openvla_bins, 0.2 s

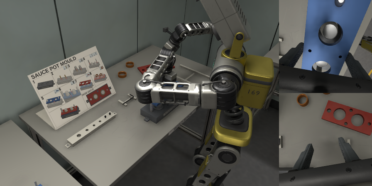R 145 -224 1571, -40 55 73, 54 -50 68, 60. L 130 -15 1394, -1 80 59, 75 40 -53, 96. Base. Camera 944, 1 -80 -60

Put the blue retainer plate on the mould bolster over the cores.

128 128 128 128 128 128 139 128 143 139 128 128 128 199 128 128 128
